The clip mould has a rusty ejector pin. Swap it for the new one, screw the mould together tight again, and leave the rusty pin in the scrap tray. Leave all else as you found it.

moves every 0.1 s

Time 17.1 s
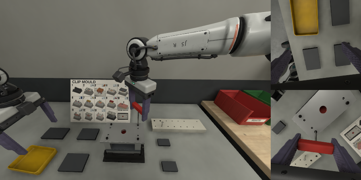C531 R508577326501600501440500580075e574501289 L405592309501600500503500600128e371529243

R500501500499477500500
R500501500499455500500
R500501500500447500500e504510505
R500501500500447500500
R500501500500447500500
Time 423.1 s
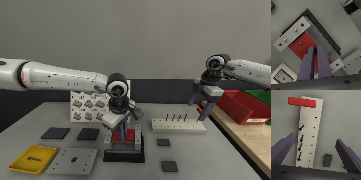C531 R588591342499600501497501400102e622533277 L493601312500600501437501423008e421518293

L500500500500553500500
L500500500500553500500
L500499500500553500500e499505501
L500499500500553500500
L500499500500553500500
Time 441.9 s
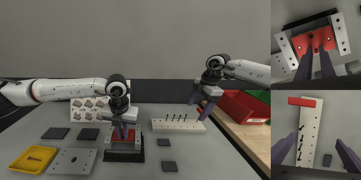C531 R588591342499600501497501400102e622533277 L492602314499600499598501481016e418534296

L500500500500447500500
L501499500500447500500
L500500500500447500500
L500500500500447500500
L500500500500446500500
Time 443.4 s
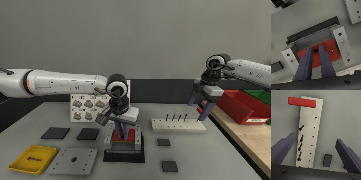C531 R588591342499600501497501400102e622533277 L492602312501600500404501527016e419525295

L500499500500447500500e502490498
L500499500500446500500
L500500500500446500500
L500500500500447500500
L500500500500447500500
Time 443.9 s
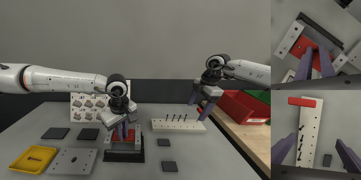C531 R588591342499600501497501400102e622533277 L493602312500600501434501425016e420520294

L500500500500447500500e504489497
L500500500500451501500
L500499501500470500500
L500500500500489500500
hold
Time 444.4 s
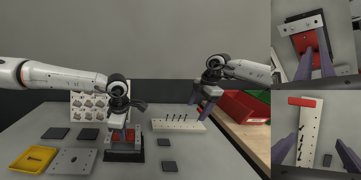C531 R588591342499600501497501400102e623533277 L493602313499600501487501401016e422516293

L500500500500501500483
hold
hold
hold
hold
hold
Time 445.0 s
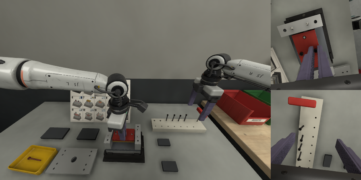C531 R588591342499600501497501400102e622533277 L493602313499600501485501401009e421516293

L500500500500503500500
L500500500500522500500
L500500500500543500500
L500500500500552500500
L500500500500553500500
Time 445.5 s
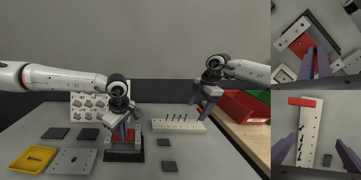C531 R588591342499600501497501400102e622533277 L493602312500600501437501423009e421519293

L500500500500553500500
L500500500500553500500e499507502
L500500499500553500500
L500500499500553500500
L500500500500553500500
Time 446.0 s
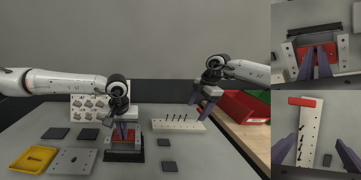C531 R588591342499600501497501400102e622533277 L492602312501600501401501513009e419524295

L500500500500553500500
L500500500500553500500e500504501
L500500500500553500500
L500500500500553500500
L500500500500553500500
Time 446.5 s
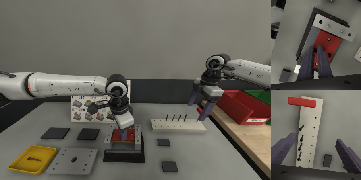C531 R588591342499600501497501400102e622533277 L491602312501600500459501591009e419528295

L500500500500553500500
L500500500500553500500
L500500500500553500500e501504501
L500500500500553500500
L500500500500553500500
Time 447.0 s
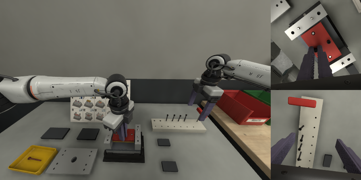C531 R588591342499600501497501400102e622533277 L491602313501600499556501583009e418531296

L500501500500554500500
L500501500500554500500
L500501500500553500500e500500500
L500501500500553500500
L500501500500553500500
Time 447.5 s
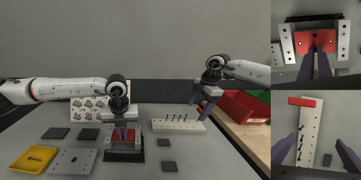C531 R588591342499600501497501400102e622533277 L492602314500600499600500495009e418533296

L500501500501553500500
L500500500501553500500
L500501501500553500500
L500501501500550500515
L500501501500531500508
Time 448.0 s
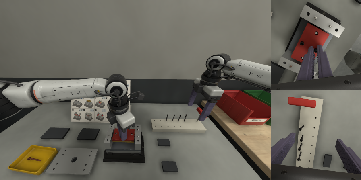C531 R588591342499600501497501400102e622533277 L493602313499600500550500414009e418536296

hold
hold
hold
hold
hold
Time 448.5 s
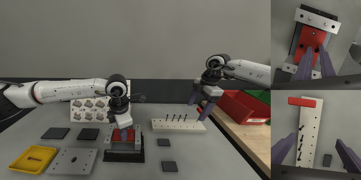C531 R588591342499600501497501400102e622533277 L493602313499600500543500409017e418536296

hold
L500499500500478500500
L500499500500455500500e500492499
L500500499500447500500
L500500500500446500500
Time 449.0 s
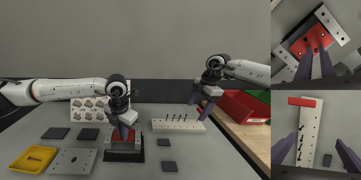C531 R588591342499600501497501400102e622533277 L492602314499600500588501453017e418534296

L500500500500446500500
L500500500500446500500
L501500500500446500500
L501500500500447500500
L500500500500447500500e500493499
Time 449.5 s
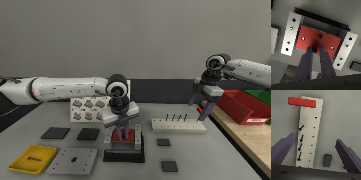C531 R588591342499600501497501400102e622533277 L491602314500600499591501542017e419533296

L500500500500446500500
L500500500500446500500
L500499500500446499500
L500499500500446499500
L499500499500447500500e501494499
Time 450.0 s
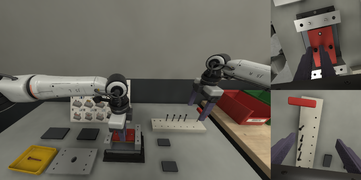C531 R588591342499600501497501400102e623533277 L491602313501600499500501600017e419530296

L500501499500447500500
L501500500500446500500
L500500500500446500500e500490498
L499500500500446500500
L500499500500446500500
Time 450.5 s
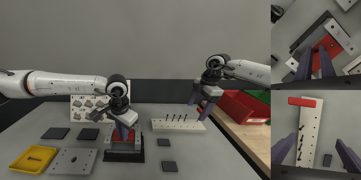C531 R588591342499600501497501400102e622533277 L491602312501600500420501560017e419525295

L500499500500447500500
L500500500500447500500
L500500499500446500500
L500500500500446500500
L500500500500447500500e502489497
